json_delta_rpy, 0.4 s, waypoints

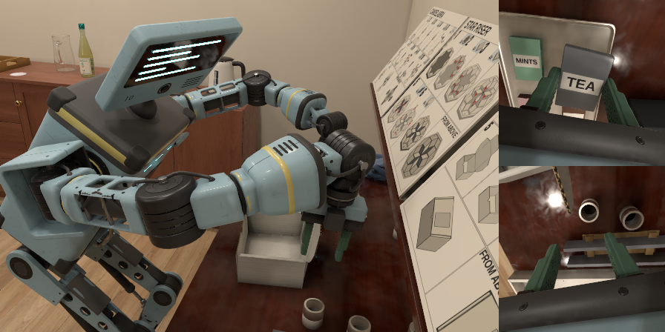R 627 -229 193, -10 -1 -99, 99 11 -10, 56. L 619 264 77, 1 -1 -100, -100 -2 -1, 54. Base. Camera 609 -874 669, -18 88 -43, 98 22 4

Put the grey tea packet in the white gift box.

{"right": {"position": {"x": -0.2, "y": -0.1, "z": 0.3}}, "left": {"position": {"x": -33.2, "y": -14.7, "z": 39.3}, "rotation": {"roll": 0.3, "pitch": 0.2, "yaw": -10.9}, "grip": 0.45}, "base": {"forward": -0.1, "left": 0.0, "turn_left": 0.0}}
